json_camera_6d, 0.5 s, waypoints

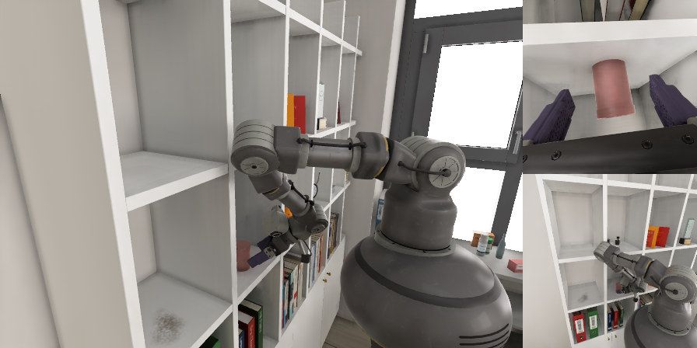R -12 255 912, -74 56 38, -28 26 -93, 94. Camera 1636, 0 -96 -27
{"arm": {"position": [-0.012, 0.255, 0.912], "rotation": [0.616, 0.787, 0.034, -0.277, 0.257, -0.926], "gripper": 0.094}}

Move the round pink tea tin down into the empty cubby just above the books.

{"arm": {"position": [0.029, 0.236, 0.892], "rotation": [0.620, 0.784, 0.038, -0.275, 0.262, -0.925], "gripper": 0.094}}
